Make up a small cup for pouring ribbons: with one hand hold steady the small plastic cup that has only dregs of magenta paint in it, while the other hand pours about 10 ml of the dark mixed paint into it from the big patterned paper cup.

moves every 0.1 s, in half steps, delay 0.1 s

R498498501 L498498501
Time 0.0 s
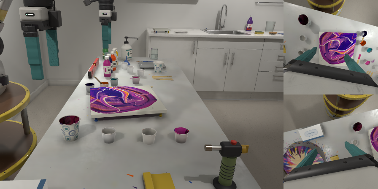C522 R440545396500600500498500600110e355455410 L462550522500600500498500600110e375462520

R496506506501502502500 L506504493498496501500
R493518514504506505500 L518514483496490502500
R491532524509512509500 L538528467492480502500
R488546535512518512500 L554540455490472502496
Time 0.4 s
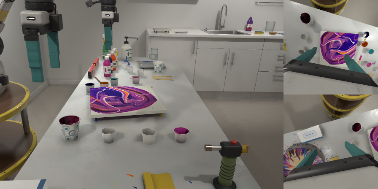C522 R439549399496600504503497600110e358456409 L466554518499600497490503599110e381465519

R486552540516518515500 L559546448489468505500
R486552542517520517500 L560546445486466504494
R486552540516520515500 L561544447486466504504
R486550540516520515500 L560544450486466504500
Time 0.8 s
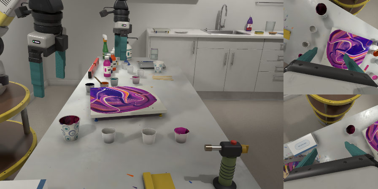C522 R436561408486598516519487597110e365459408 L480564506496599487465511593104e397476515

R487548539516520515500 L556544450486466502500
R488546541517520517500 L555542452487466501496
R489544538517520517500 L554540455488466503500
R490544536516520515500 L552540456486466504495
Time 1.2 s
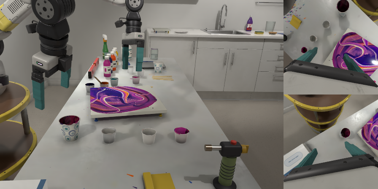C522 R434572417478592531536479591110e374463406 L493574495497597477441517579104e408489512

R490542536514520516500 L548538457486464502505
R490540536514520516500 L548536460486464502507
R490538536516522515500 L548536460486466504500
R492536535516522515500 L544536462486466504506
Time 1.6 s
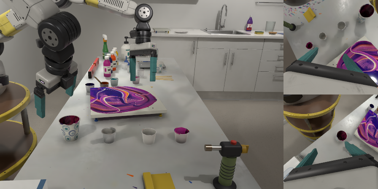C522 R433581425473585545553474581110e382468404 L505583486501595467422521559099e417501510

R491534533516520515500 L543534464488466503500
R492534530516520515500 L542532467488466503505
R494532529516520515500 L538532467486466502500
R494530529516520515500 L537532470486464502500
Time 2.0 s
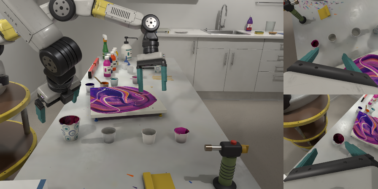C522 R432588431471577557566473570110e387473401 L513590479506592461410522538093e421510508

R494528529516520515500 L536530472486466504500
R494528529516520515500 L533528471488466503497
R495526527516520515500 L532528474488466503500
R495524527516520515500 L528526476486466504500
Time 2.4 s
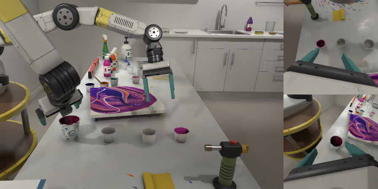C522 R431595437473566570579474555110e394480397 L521596472515588455403521510090e424518506

R497524526515522517500 L527526478486466504500
R498522523515522517500 L526524481488464503496
R497520521516520515500 L524524480488464503500
R497518521516520515500 L521522484486466504500
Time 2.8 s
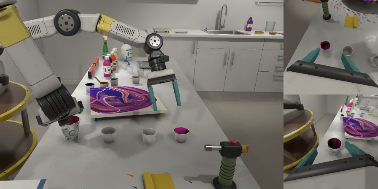C522 R430600442477554581590479539110e399487392 L528603467524585452403517482086e426524505

R499516521516520515500 L520520486486466504500
R500516520516520515500 L519520489486466502497
R500514520514520516500 L515520489488466503507
R500512518514522516500 L514518491488466503500
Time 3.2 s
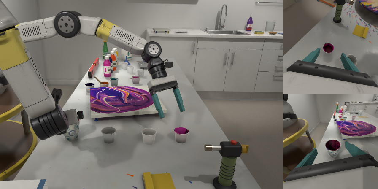C522 R431604447484541590596487523110e403496387 L533608464534580451411511456083e426525503

R499510516516522515500 L511516490488466503500
R500510513516520515500 L510516493488466503497
R501508513512516512500 L507512497488472503507
R500504509509512509500 L503508501492478502500
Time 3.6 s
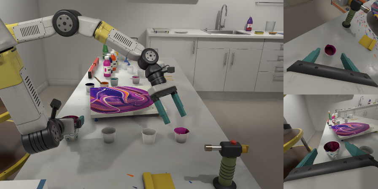C522 R431607450496528596600498505110e405505381 L536612462544577454426502432083e425524501

R499502507505508506500 L501504502496486502500
hold
hold
hold
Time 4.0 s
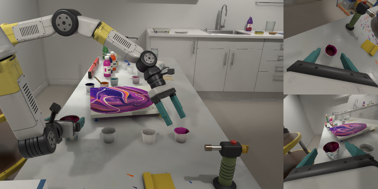C522 R431608451498526597600501502110e405506379 L537613462546577456431500428080e425523500

hold
hold
R498498501
L496498502
R496498502 L495496503
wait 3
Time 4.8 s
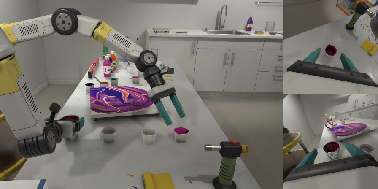C522 R431608451498526597600500502110e405506379 L537613462546577456431500428080e425522500

R496512511 L501512497
R495530522 L505528491
R496544535 L510542484
R496550544499500498500 L514546482497500499500
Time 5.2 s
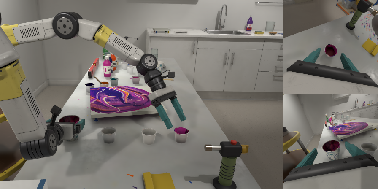C522 R431612454498526597600500502110e407509379 L538617461546577456431500428080e426526499

R495544546 L516544482
R494536545500500500478 L515538484499500498490
R496524535 L511526486
R498510523 L505516491500500500500
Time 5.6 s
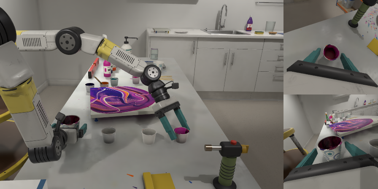C522 R430621463498525597600500502110e412519381 L542627456546577455430500428080e428540497

R497504512 L501506497
R498500505
hold
R498498501499500498475 L495498503500500500481
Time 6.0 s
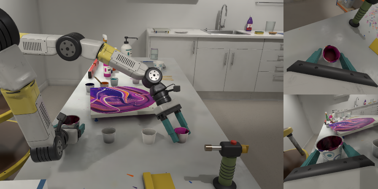C522 R430623465498526597600500502088e413520382 L543629456546577455430500428070e428546496

hold
hold
hold
hold
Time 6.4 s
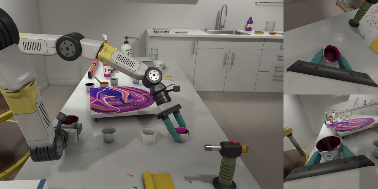C522 R430622465498526597600499502067e413520382 L543629456546577455430500428053e428546496

hold
R498498501500500500497
hold
hold
L494498501
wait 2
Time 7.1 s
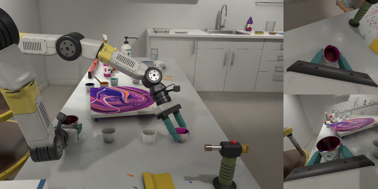C522 R430622465498526597600500502065e413520382 L542629456546577455430500428053e428546496

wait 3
R499482503
R501460502501502502500
R509434500
R517412499499500498500
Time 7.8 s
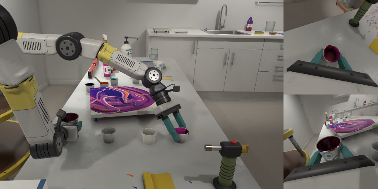C522 R430618465499526597600500501065e412516382 L542629455546577455430500428053e428546496

R534406497495504494500
R550410494492508488500
R568422490490510483500
R584436487488514479500
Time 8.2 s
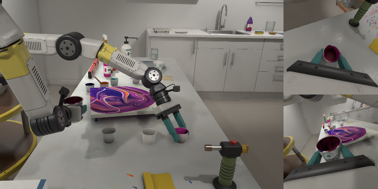C522 R438599464503529596600495498065e404498386 L542629455546577455430500428053e428546496

R594448484490514478500
R598458483491512480500
R603468480490512483500
R605476479490514483500
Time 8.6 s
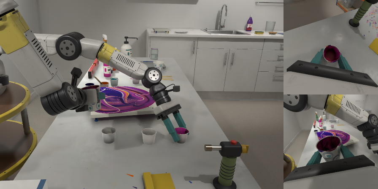C522 R459587461517536592597480490065e399489390 L542629456546577455430500428053e428546496

R605482479490512483500
R605486479491512485500
R607492479491512485500
R607496479491512485500
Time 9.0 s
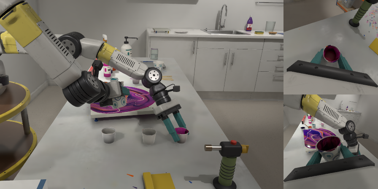C522 R486583455531540586592466483065e404493393 L542629456546577455430500428053e428545496

R607500479491512485500
R607504479491512485500
R607508479491512485500
R607512479491512485500
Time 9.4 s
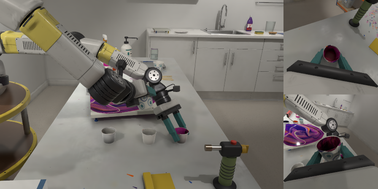C522 R507583451540542582587456480065e410499395 L542629456546577455430500428053e428545496

R606516481490512483500
R607520483490512483500
R606528486490514483500
R602538487489514481500
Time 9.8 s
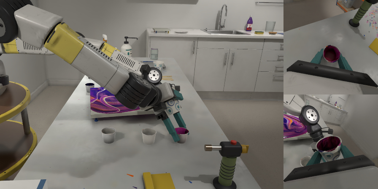C522 R534586446552542574579443477065e421518401 L542629456546577455430500428053e428545496

R593550496487516477500
R581564504486518475500
R552578517486518475500
R523584527488516479500
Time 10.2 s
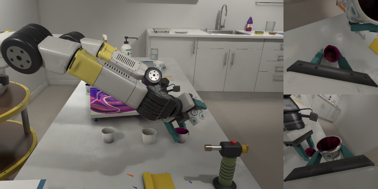C522 R554598446567539564565429475065e427538407 L542629456546577455430500428053e428545496

R500568524491512485500
R487546519493508490500e500522496
R487522510
hold
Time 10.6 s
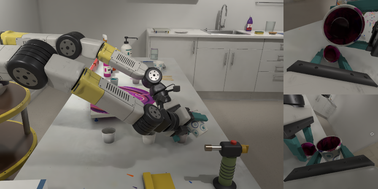C522 R555611451575535556556421475065e427542405 L542629455546577455430500428053e428545496

R495502503
hold
hold
hold
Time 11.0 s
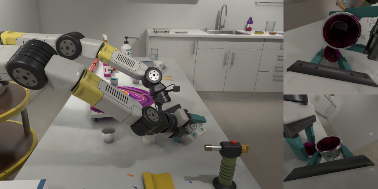C522 R555611451575535556556421475065e427542405 L542629456546577455430500428053e428545496

hold
R494498501
hold
hold
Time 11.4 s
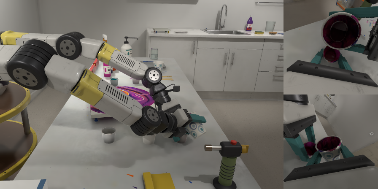C522 R554612451575535556556421475065e427542405 L542629456546577455430500428053e428545496

hold
hold
hold
hold
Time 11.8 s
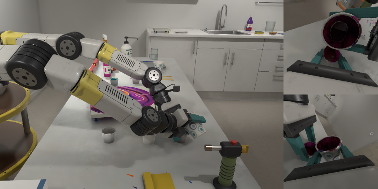C522 R554611451575535556556421475065e427542405 L542629456546577455430500428053e428545496

hold
hold
hold
hold
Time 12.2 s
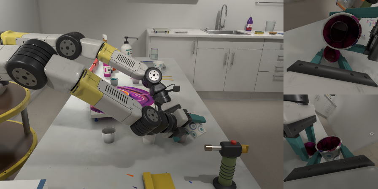C522 R554611451575535556556421475065e427542405 L542629456546577455430500428053e428545496

hold
hold
hold
hold
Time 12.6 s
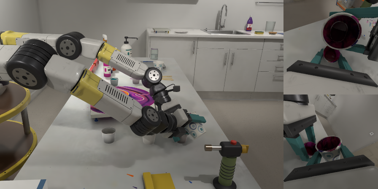C522 R554612451575535556556421475065e427542405 L542629456546577455430500428053e428545496

hold
hold
hold
hold
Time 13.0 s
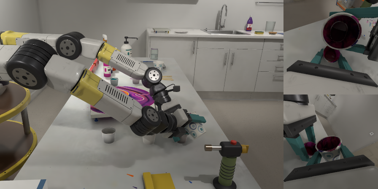C522 R554611451575535556556421475065e427542405 L542629456546577455430500428053e428545496

hold
hold
hold
hold
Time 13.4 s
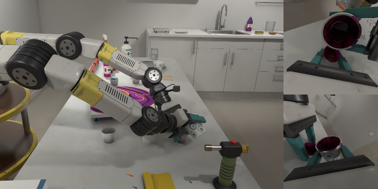C522 R554611451575535556556421475065e427542405 L542629456546577455430500428053e428545496

hold
hold
R496494500493500494500
R496492500486500489500
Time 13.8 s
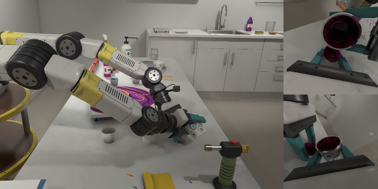C522 R554611451575535556556421475065e427542405 L542629456546577455430500428053e428545496

R496492500482500484500
R496492500481500483500
R495492503481500483500
R494492505478500482500
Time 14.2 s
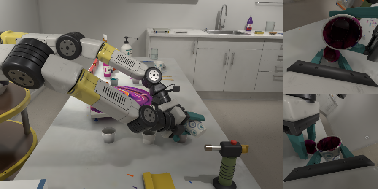C522 R554610451579533551546412487065e425541400 L542629456546577455430500428053e428545496

R492490506478500482500
R493488503480500481500
R494488505484500485500
R494492505489500490500
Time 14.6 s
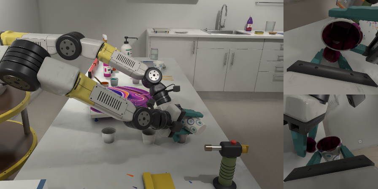C522 R553609451583530546533406501065e425540398 L542629456546577455430500428053e428545496

hold
hold
R496496502
hold
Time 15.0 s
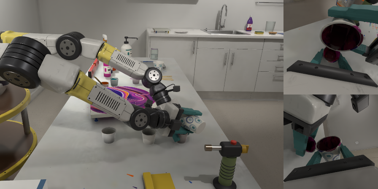C522 R553608452584529545530405504065e425540398 L542629456546577455430500428053e428545496

hold
hold
hold
hold
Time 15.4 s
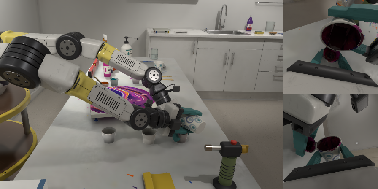C522 R553608452584529545530405504065e425540398 L542629456546577455430500428053e428545496

hold
hold
hold
hold
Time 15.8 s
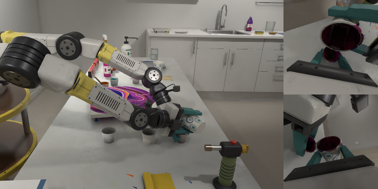C522 R553608452584529545530405504065e425540398 L542629456546577455430500428053e428545496

hold
hold
hold
hold
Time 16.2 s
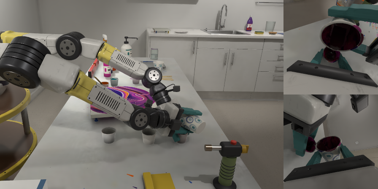C522 R553608452584529545530405504065e425540398 L542629456546577455430500428053e428545496

hold
R496498502
R496500502504500505500
R498504501511500510500
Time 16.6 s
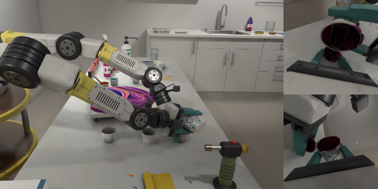C522 R553608452584529545530405504065e425540398 L542629456546577455430500428053e428545496

R499506498518500514500
R499506498521500517500
R498506496520500519500
R497504499519500517500
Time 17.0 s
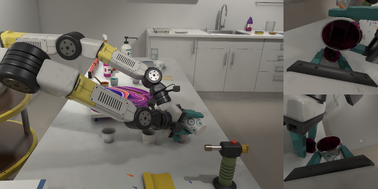C522 R554610451581532550542410491065e425543398 L542629456546577455430500428053e428545496

R498502501521500517500
R496502502522500518500
R496502502516500515500
R496500500509500509500
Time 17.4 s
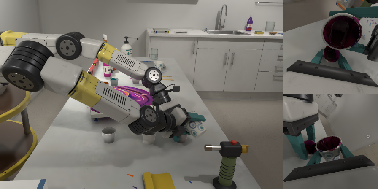C522 R554611451576535555553418478065e426542403 L542629456546577455430500428053e428545496

R496500502504500505500
hold
hold
R496496500
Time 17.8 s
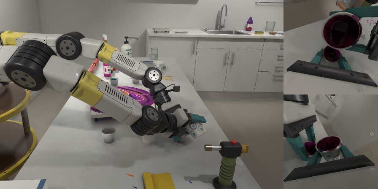C522 R554611451575536556556421476065e427543404 L542629456546577455430500428053e428545496

hold
hold
R496498502
hold
